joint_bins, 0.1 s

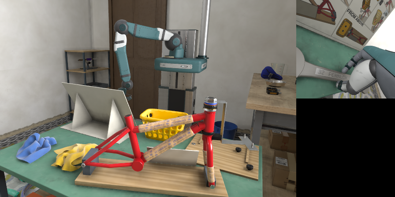R joints 56 71 120 -49 -15, 300 -342 755, -11 -11 -99, 72 -69 0, 11, tips 13 28 124, 16 64 124, 7 44 68. Torso joints 757. Base. Camera 1447 428 1234, -89 -38 -26, -40 92 2

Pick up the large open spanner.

130 128 128 129 132 0 128 128 128 128 128 128 128 128 128 128 128 128 128
